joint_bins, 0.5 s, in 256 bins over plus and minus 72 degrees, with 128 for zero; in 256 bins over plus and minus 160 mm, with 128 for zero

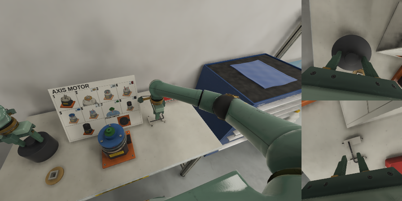R joints 60 28 -71 75 92 -101 -13, 514 -187 67, 0 -1 -100, 100 -4 0, 31. L joints 86 50 -111 64 119 -75 34, 524 432 102, 0 0 -100, 0 -100 0, 62. Torso joints 413. Base. Camera 119 -25 631, 66 -21 -72, -31 -95 0

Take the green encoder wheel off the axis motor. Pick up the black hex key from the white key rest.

128 128 128 128 128 128 128 71 148 136 129 149 134 106 148 143 128 128 128 128
